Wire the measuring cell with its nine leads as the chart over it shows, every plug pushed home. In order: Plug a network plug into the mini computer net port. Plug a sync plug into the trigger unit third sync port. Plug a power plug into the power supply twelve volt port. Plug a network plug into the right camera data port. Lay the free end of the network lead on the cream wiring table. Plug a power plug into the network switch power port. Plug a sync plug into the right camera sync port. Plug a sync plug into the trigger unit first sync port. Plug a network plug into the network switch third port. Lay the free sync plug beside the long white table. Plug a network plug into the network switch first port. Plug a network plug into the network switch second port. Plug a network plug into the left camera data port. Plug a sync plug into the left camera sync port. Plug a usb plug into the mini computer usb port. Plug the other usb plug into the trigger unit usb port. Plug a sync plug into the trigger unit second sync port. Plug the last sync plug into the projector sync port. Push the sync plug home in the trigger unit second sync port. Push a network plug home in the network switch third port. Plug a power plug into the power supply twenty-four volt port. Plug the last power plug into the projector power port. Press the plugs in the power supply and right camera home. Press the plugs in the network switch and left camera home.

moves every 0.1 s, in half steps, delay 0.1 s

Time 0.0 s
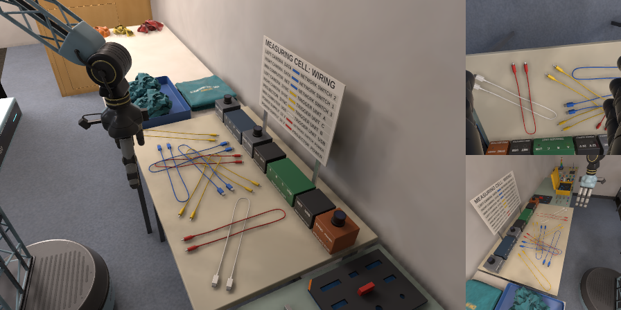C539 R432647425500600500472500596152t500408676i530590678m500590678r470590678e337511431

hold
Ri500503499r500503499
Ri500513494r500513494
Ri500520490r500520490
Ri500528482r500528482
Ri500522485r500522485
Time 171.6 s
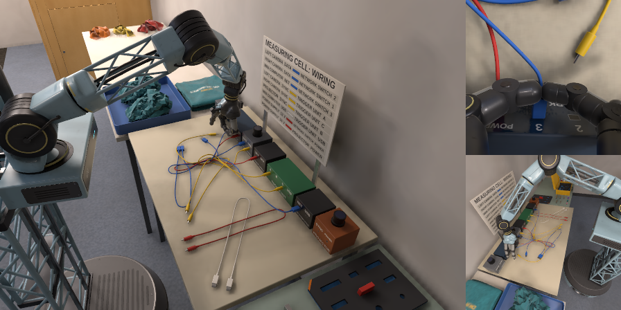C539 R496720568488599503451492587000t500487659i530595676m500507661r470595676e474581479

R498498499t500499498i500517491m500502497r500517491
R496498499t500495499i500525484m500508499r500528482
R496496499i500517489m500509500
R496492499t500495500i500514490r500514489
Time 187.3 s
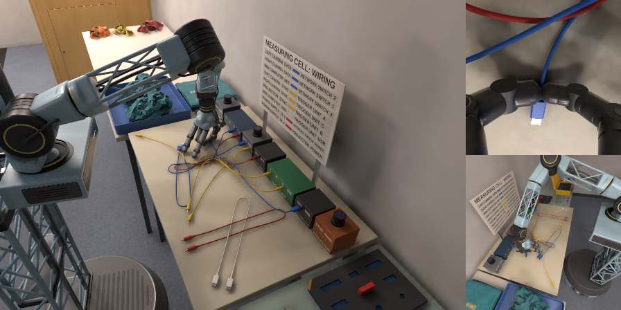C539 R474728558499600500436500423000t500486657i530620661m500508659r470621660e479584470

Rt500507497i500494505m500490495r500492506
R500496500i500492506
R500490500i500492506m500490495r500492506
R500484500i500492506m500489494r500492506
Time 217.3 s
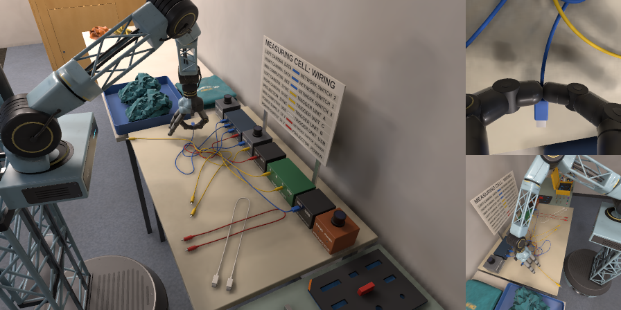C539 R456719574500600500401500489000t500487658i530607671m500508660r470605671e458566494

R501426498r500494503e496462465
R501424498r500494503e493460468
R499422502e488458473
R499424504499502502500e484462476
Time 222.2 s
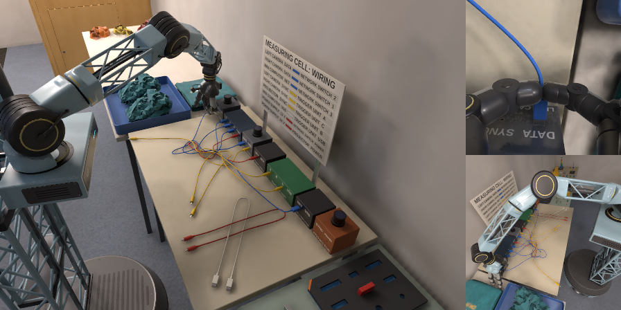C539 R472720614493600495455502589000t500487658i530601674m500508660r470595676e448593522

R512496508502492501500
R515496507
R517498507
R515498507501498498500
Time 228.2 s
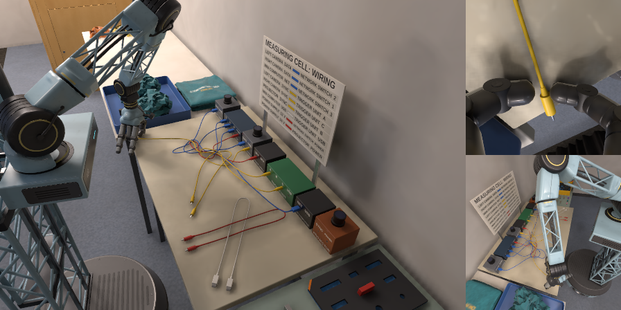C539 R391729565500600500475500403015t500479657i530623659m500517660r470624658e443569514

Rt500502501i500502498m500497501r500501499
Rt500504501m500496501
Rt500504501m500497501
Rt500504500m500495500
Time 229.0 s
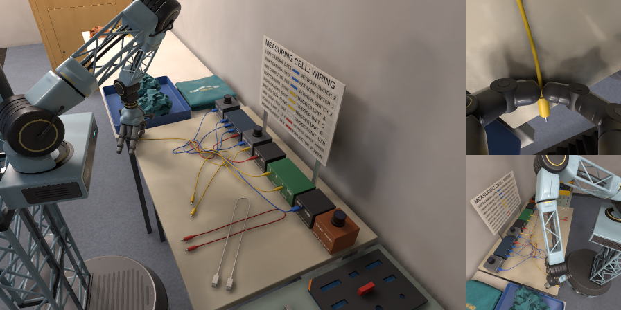C539 R391729565500600500475500403000t500485658i530621660m500509660r470619662e443569514

Rt500501498i500502498m500496497r500504496
Rt500501498i500499500m500495497r500502498
R500498500t500503499i500498501m500494497r500501500
R500494500i500498502r500499500
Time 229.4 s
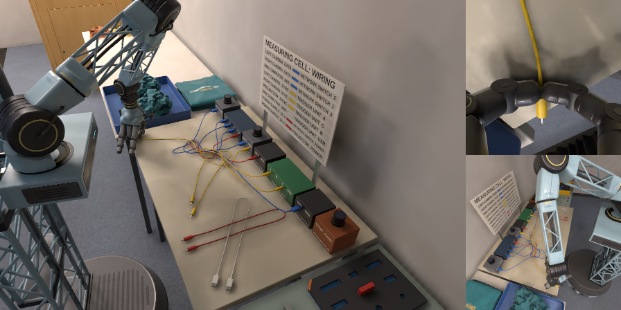C539 R391729565500600500475500403000t500486657i530619662m500508660r470618663e443569514

R501486498t500504499i500499500m500494497r500499501
R499480497t500505498i500499500m500493496r500495504
R500474500i500499501m500492495r500492506
R500470500t500506497m500491495r500495504
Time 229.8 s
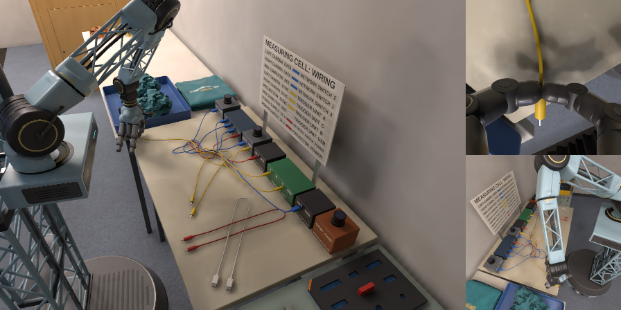C539 R390726565500600500475500403000t500486658i530611668m500507660r470616665e443567513

R503474499i500501499m500490494r500497502e505486485
R501486498m500489494r500497502e504496493
Rt500507496i500498501m500488493r500497502e503502499
Rr500496503
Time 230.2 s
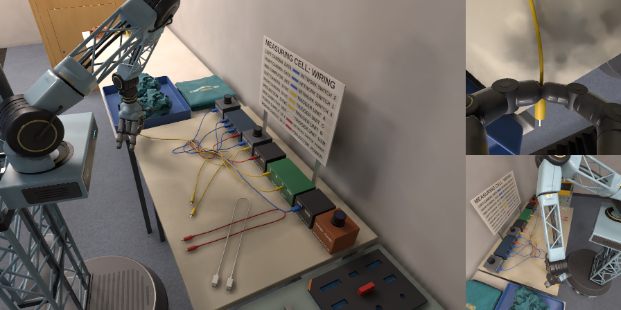C539 R391721565500600500475500403000t500486658i530608670m500507660r470610669e443564510

Ri500501499r500496503
R500494500
R500484500i500503498r500500499
R498470499
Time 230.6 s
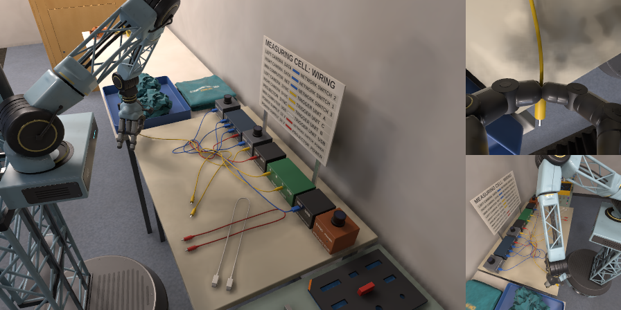C539 R391721565500600500475500403000t500486658i530603673m500507660r470606671e443564510

R499454497
R500444500
R500440500
R500440500
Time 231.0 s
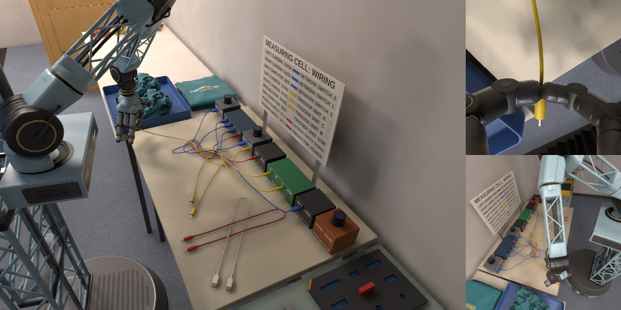C539 R390711565500600501475501403000t500486658i530604673m500507660r470602674e443558506

R502438501e503468465
R504438501e503470465
R508440502e503470463
R513442504e505472464
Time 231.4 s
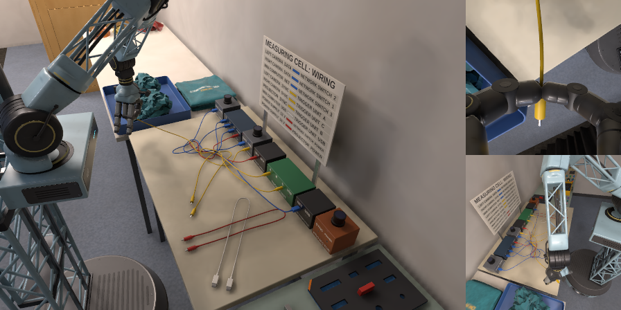C539 R391699565500600501475501403000t500486658i530604673m500507660r470602674e443551499

R525446506e510478463
R539456510e513486464
R548470513e518496470
R552480516500502500500e520504477
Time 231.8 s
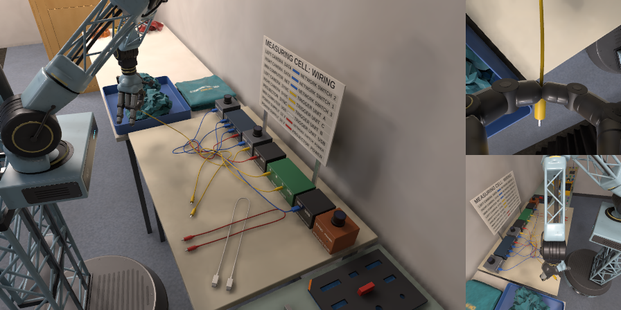C539 R397689566500600501475500403000t500487658i530604673m500507660r470602674e444546491

R558490516500506500500
R560496517498520499500
R557498518498538499500
R557498518499558497500
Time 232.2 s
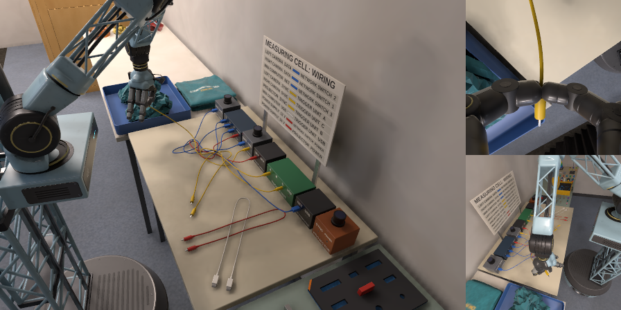C539 R408687570500600500466500406000t500486658i530604673m500507660r470602674e448547487

R557498518497572497500
R560498517497580497500
R560498517496580499500
R562498517498580499500
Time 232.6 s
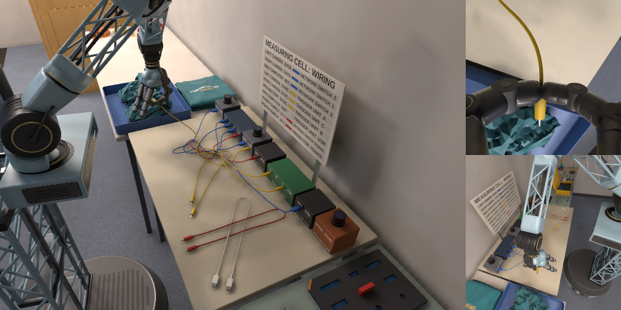C539 R420687574500600498424499435000t500486658i530604673m500507660r470602674e446546488

R562500517498580499500
R559500519497580501500e501508509
R559500519497580501500
R562500517497580501500
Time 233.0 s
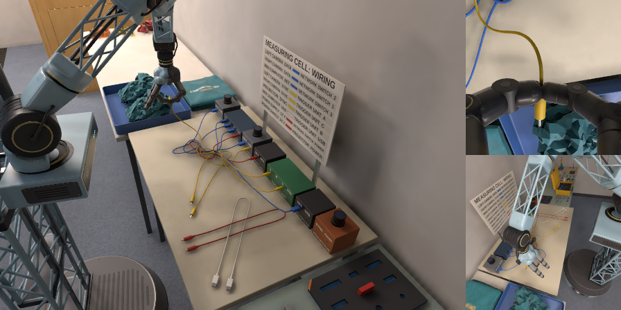C539 R432686577497600496401497487000t500487658i530604673m500507660r470602674e445546490

R560500517497580501500
R558500516499580504500
R560500515499580504500
R560498515499580504500
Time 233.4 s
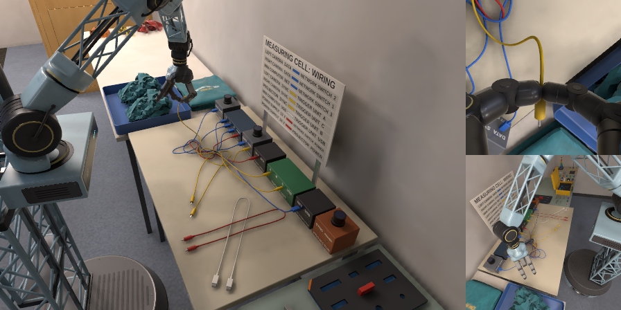C539 R445687581493600497410495543000t500486658i530605673m500507660r470602674e445547491

R558498516499580502500
R559498519501570503500
R560500517501556503500
R560504517501540503500
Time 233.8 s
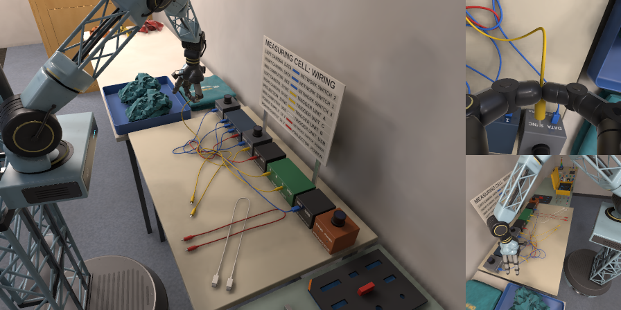C539 R457686585490600501444494583000t500486658i530605672m500507660r470602674e445548493

R555512519500522500500
R550520522501510498500
R545530525
R536540524
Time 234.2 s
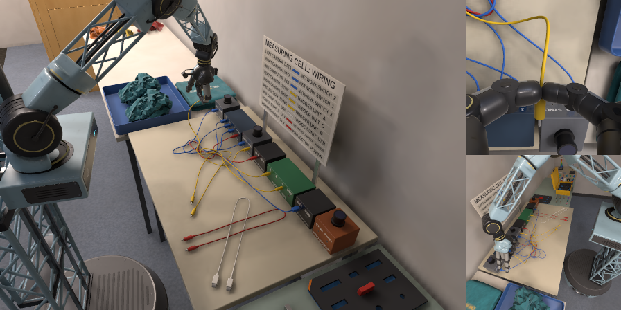C539 R468689589490599502458493590000t500486658i530605672m500507660r470602674e448554495

R526548523
R514554523
R505556523
R502558521
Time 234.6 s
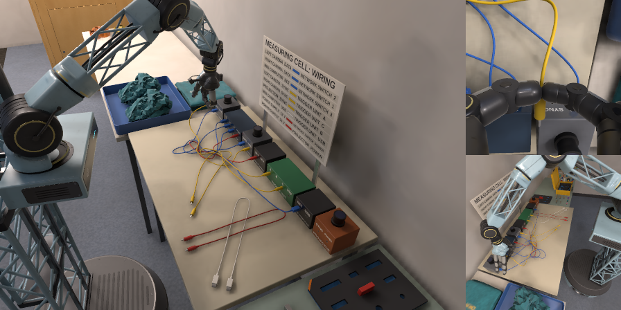C539 R473699594490599502457494590000t500486658i530605672m500507660r470602674e452563500

R502558521
R500558519
R500556519
R498550518
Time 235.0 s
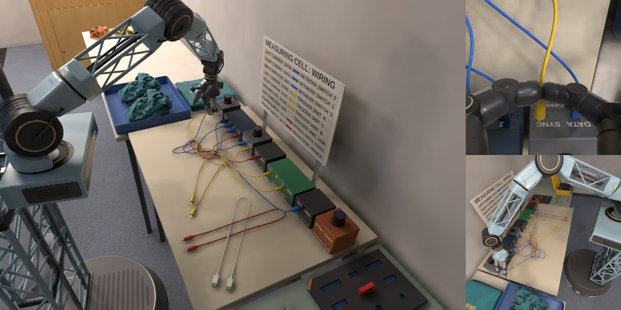C539 R473711598490599502457494590000t500486658i530605672m500507660r470602674e453573506

R498542518
R500532513
R502522507
R501514504
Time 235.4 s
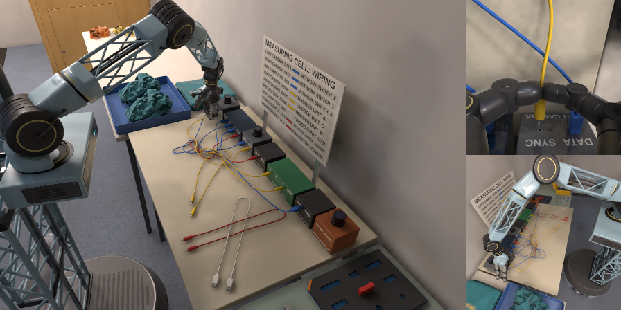C539 R473719601490599502457494590000t500486658i530605672m500507660r470602674e453581511

hold
hold
hold
hold
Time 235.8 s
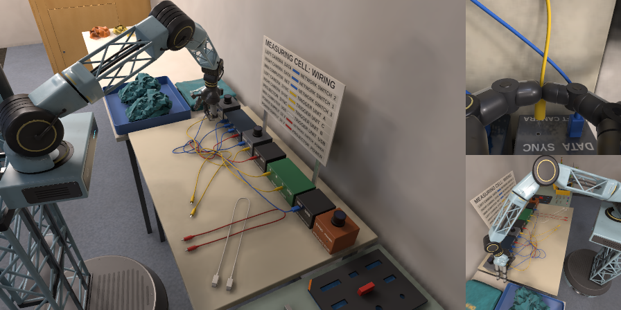C539 R473721602490599503457493590000t500486658i530605672m500507660r470602674e453582511

hold
R510498503501500503500
R517496505
R518498504499502502500
R510500503
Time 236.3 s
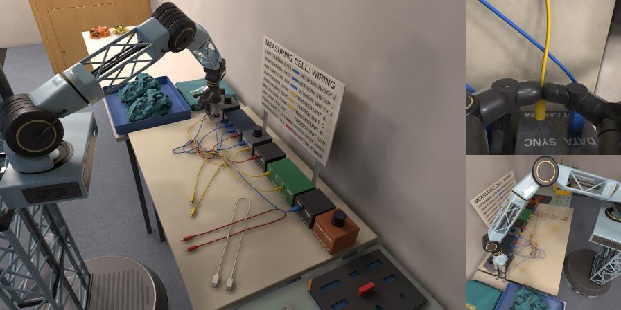C539 R475720603489599503457492590000t500487658i530605672m500507660r470602674e454583511

R505504504
R507504504
R506502502500498500500
R506498502500496500500
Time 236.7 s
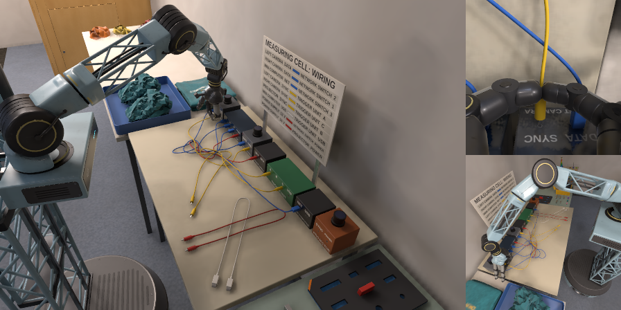C539 R476721603489599503458493590000t500487658i530605672m500507660r470602674e455585511

R506494502500494500500
R508494502500494500500
R506494502
hold
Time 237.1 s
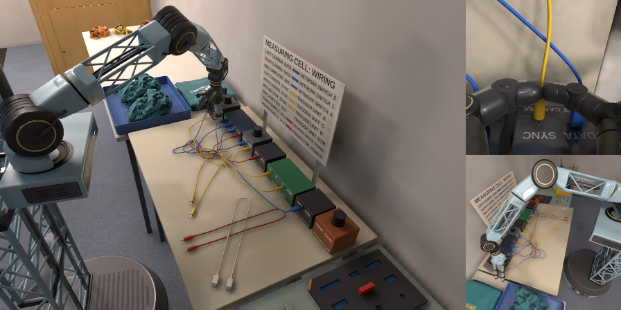C539 R477721604489599502454493589000t500486658i530605672m500507660r470602674e455586512

hold
R505494504502498501500
R510494507502496501500
R513494506500494500500
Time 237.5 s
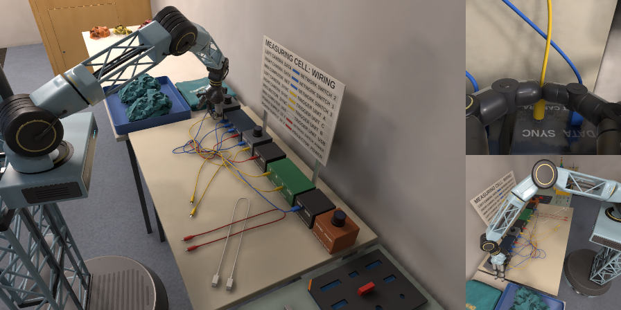C539 R477720604488599502454492588000t500486658i530605672m500507660r470602674e455586511

R515496507501494498500
R517496507501496498500
R519498506
R515498505
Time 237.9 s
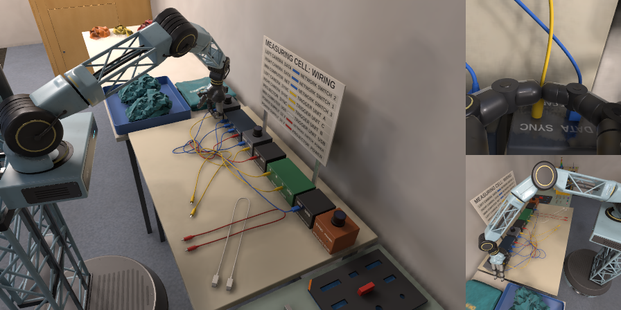C539 R479720605488599502451493587000t500486658i530605672m500507660r470602674e456588512

R513498504
hold
hold
R506498502i500504497r500504498
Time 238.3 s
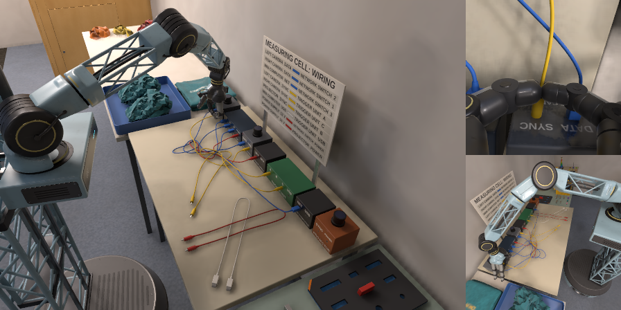C539 R479720605489599502450493586000t500486658i530605672m500507660r470602674e456588512

R501498498t500505497i500505496m500493495r500514490e506502494
R499498497t500500498i500514490m500502498r500516488e506502494
R499496497t500496500m500508500e503500497
R496494499t500495500i500520484m500509500r500512491
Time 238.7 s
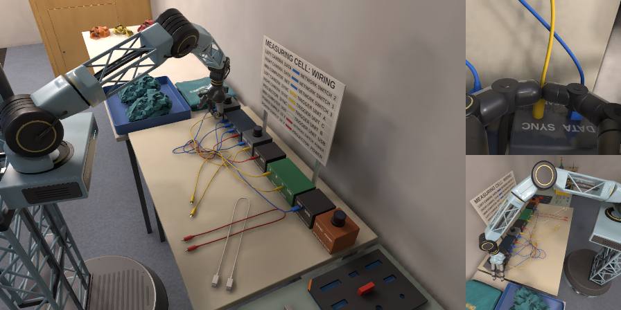C539 R479720604489599502451493587000t500486658i530609669m500508660r470614666e456588511

R494490498t500495500i500511490m500508501r500509493
R493476496t500497500i500505496m500504500
R492458487t500499500i500505496m500501500
R494448452500508500500i500503497r500501499
